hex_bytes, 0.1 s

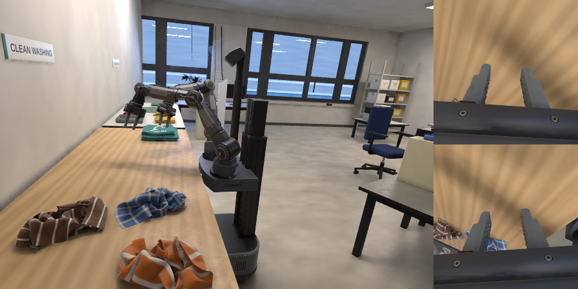R -307 317 1474, -7 85 -53, 78 37 49, 38. L -474 316 1347, -22 91 -34, 79 38 49, 38. Base. Camera 1318, 2 28 96, 100 -7 0

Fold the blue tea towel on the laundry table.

800800800800800800A7F800800800800800800A737DC974843
